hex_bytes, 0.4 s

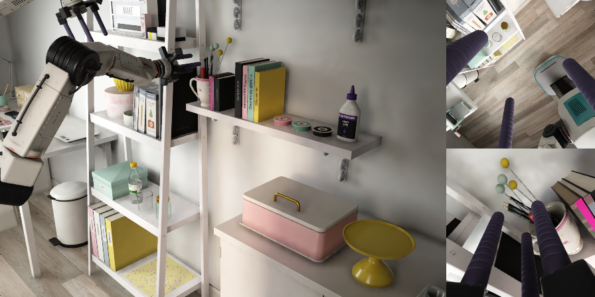R -116 293 1689, 71 0 70, 70 -3 -71, 46. L -477 196 1619, 33 94 10, 31 0 -95, 116. Camera 755, 0 36 93, 100 0 0

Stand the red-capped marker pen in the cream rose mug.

854843621800800800771800800800800800800000
